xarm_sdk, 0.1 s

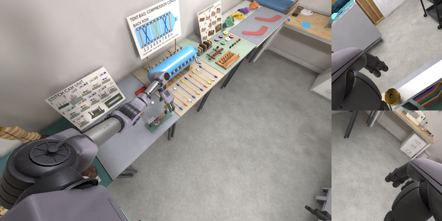R 455 -425 329, 0 0 -100, 100 0 0, 96, tips 15 -12 123, 26 105 124, 5 106 125, -16 106 122, -40 102 103. L 529 365 136, 0 0 -100, 1 100 0, 96, tips 15 12 123, 26 -105 124, 5 -106 125, -11 -40 66, -27 -37 59. Base. Head 45 62. Camera 205 45 916, 33 33 -88, 71 -71 0
right.set_servo_cartesian([455.1, -424.8, 328.8, -180.0, 0.0, 90.0])
right.set_gripper_position(850)
right.move_thumb(15.0, -12.0, 123.1)
right.move_index(25.9, 105.4, 124.4)
right.move_middle(5.0, 106.2, 125.3)
right.move_ring(-16.1, 106.2, 121.7)
right.move_little(-39.7, 102.0, 103.2)
left.set_servo_cartesian([528.7, 365.0, 136.1, 179.8, 0.0, 179.5])
left.set_gripper_position(850)
left.move_thumb(14.8, 12.4, 122.9)
left.move_index(25.9, -105.4, 124.2)
left.move_middle(5.0, -105.7, 125.4)
left.move_ring(-11.3, -40.2, 65.7)
left.move_little(-27.0, -37.4, 59.4)
base.move(0.0, 0.0, 0.0)
head.move(45.0, 62.1)

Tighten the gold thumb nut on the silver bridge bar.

left.set_servo_cartesian([528.7, 365.1, 135.9, 179.8, 0.0, 184.9])
left.set_gripper_position(792)
left.move_thumb(14.8, 5.8, 124.5)
left.move_index(24.9, -94.5, 125.9)
left.move_middle(5.0, -98.0, 125.5)
left.move_ring(-11.5, -40.2, 65.8)
left.move_little(-27.2, -37.3, 59.5)
base.move(0.2, 0.0, 0.0)
head.move(45.2, 61.9)
